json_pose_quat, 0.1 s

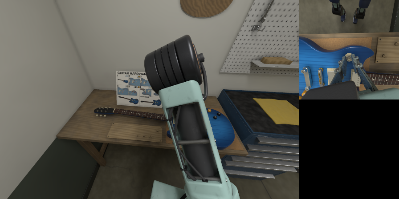R 432 49 73, 0 1 -100, -40 92 0, 19. Base. Head 15 42. Camera 1 157 688, 72 19 -67, 26 -97 0
{"arm": {"position": [0.432, 0.049, 0.073], "rotation": [0.002, -0.203, 0.979, 0.003], "gripper": 0.019}, "base": [0.000, 0.000, 0.000], "head": [0.262, 0.733]}

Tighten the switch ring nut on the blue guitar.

{"arm": {"position": [0.432, 0.048, 0.073], "rotation": [0.003, -0.020, 1.000, 0.001], "gripper": 0.013}}
